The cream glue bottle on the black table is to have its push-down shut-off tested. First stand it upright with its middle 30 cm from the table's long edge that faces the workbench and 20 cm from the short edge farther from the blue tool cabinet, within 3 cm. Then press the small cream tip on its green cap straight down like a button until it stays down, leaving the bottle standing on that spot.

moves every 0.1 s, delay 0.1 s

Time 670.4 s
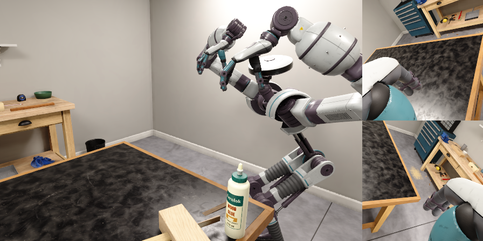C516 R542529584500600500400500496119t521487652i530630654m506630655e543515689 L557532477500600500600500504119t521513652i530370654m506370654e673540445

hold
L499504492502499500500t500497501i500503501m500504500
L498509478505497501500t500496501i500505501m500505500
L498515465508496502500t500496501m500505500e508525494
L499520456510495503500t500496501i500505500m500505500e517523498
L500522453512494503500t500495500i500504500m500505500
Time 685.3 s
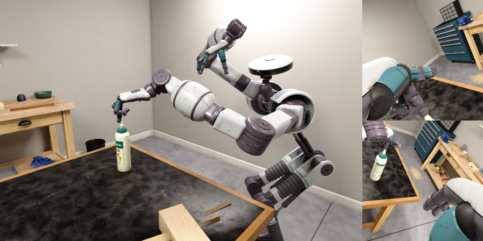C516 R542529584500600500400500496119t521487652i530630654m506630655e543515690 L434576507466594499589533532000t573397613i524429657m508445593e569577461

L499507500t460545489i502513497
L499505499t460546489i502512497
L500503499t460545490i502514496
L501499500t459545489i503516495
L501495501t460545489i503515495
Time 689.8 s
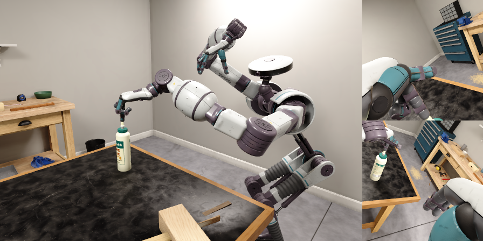C516 R542529584500600500400500496119t521487652i530630654m506630655e543516689 L436575508465594499589533532000t573397613i525435655m508445593e569577461

L499495499t458547488i503516494
L499488499t460545490i503516494
L499480500t458547488i502512496
L500480501t459545489i500505498
L500489501t458546488i500503499
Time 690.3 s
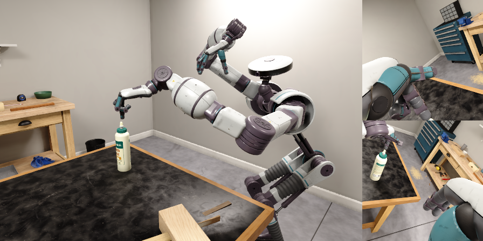C516 R542529584500600500400500496119t521487652i530630654m506630655e543516689 L435572508466594499589533532000t573397613i527438654m508445593e568575462

Lt458547488i500502499
Lt458547488i500501500
Lt460545488i501504499
L501494500t460546489i501505499
L503481501t460545488i501506498e499490502
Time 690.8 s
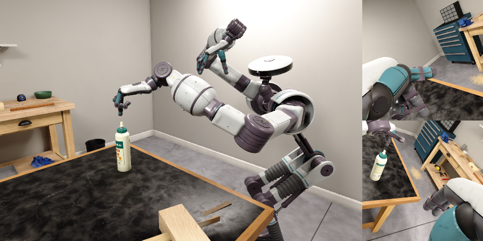C516 R542529584500600500400500496119t521487652i530630654m506630655e543516689 L435568508466594499589533532000t572397613i524430656m508445593e567574462

L508469502t458547488
L516461503t460545489
L523463505t458547488i501505499
L528467506t460545488e508484495
L528476506t460546489i501505499
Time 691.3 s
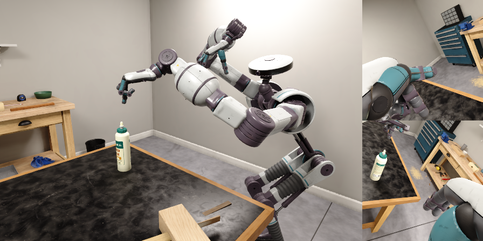C516 R542529584500600500400500496119t521487652i530630654m506630655e543515690 L441553510465594499589533532000t573397613i524431656m508445593e567568463

L526482505t458547488i501507498
L519489504t460545490
L509496502t459547487
Lt461545488i501506499
Lt460546489i501506499
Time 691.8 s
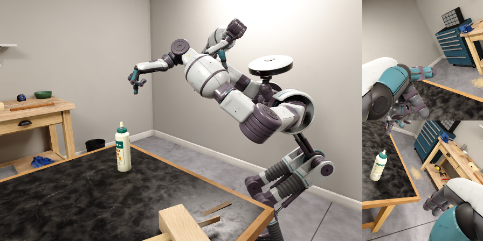C516 R542529584500600500400500496119t521487652i530630654m506630655e543515689 L453544512465594499589533532000t573397613i524432656m508445593e571564460

Lt460546488
Lt459546490i501505499
Lt459547507i500492502m500500509
Lt457562528i499471503m499489535
Lt459574537i503458500m498456556
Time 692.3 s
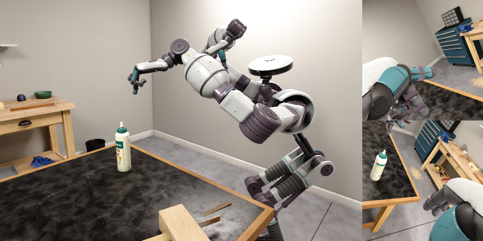C516 R542529584500600500400500496119t521487652i530630654m506630655e543515689 L452544512466594499589533532000t572397614i524426657m508446595e571564460

Lt449603544i505455496m498429548
Lt443617549i505469495m499438523
Lt445624551i503483496m500467504
Lt441623550i502493498m500489499
Lt443624545
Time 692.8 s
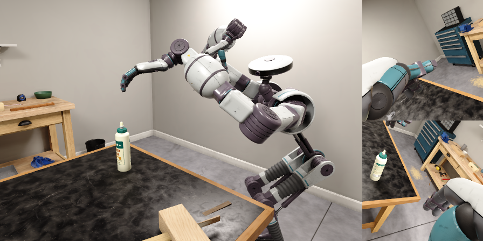C516 R542529584500600500400500496119t521487652i530630654m506630655e543515689 L452545512466594499589533532000t579393605i529374655m506373655e571564460

Lt445621546
Lt450618546
Lt451618545
Lt446622545
Lt448619548
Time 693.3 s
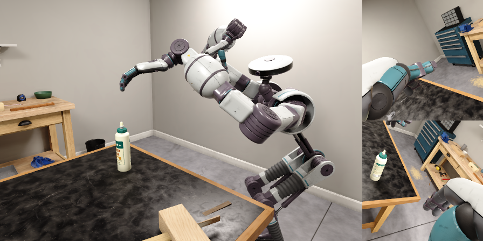C516 R542529584500600500400500496119t521487652i530630654m506630655e543515689 L452545512466594499589533532002t578393606i530371654m506370654e571564460

Lt445619548
Lt445618547
Lt445622546
Lt450618546
Lt448621544
Lt446621545
Lt443625545
Lt448622546
Lt450620544
Lt446621544
Lt448622546
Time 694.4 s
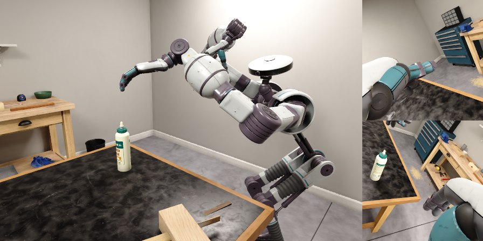C516 R542529584500600500400500496119t521487652i530630654m506630655e543515689 L452545512466594499589533532002t579393605i530371654m506370654e571564460

Lt448621546
Lt445621545
Lt448619548
Lt446618547
Lt446623544
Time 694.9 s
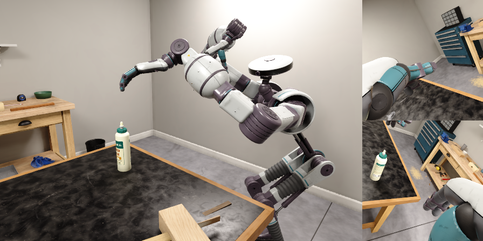C516 R542529584500600500400500496119t521487652i530630654m506630655e543515689 L452545512466594499589533532002t578393606i530371654m506370654e571564460

Lt444622546
Lt447619546
Lt447623543
Lt446621544
Lt448619545
Lt447623543
Lt447621544
Lt448619545
Lt447623543
Lt446621544
Lt448619545
Lt447623543
Lt446621544
Lt448619545
Lt448623543
Lt447620543
Lt448619545
Lt447623544
done
